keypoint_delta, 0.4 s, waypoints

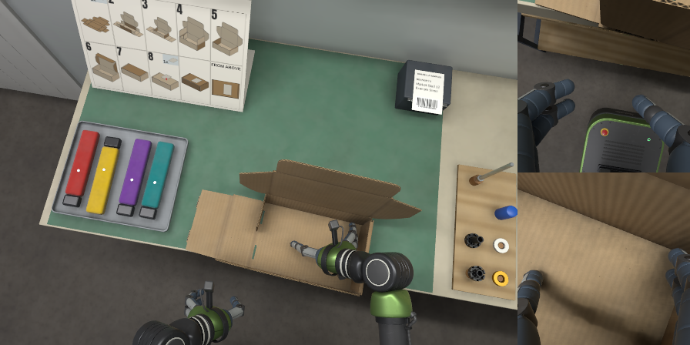R 169 980 93, -6 90 44, 97 -4 23, 126, tips 0 -75 146, 12 74 147, -12 74 147. L -90 957 -50, 2 95 32, 100 1 -9, 61, tips 0 39 146, 12 -39 146, -12 -38 147. Base. Camera 1760, 1 97 26, 100 -1 0

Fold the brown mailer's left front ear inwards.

R503506500498500497498501500t500501500i500500500m500500500 L500500500505500500496500500t500500500i500500500m500500500 B500500500
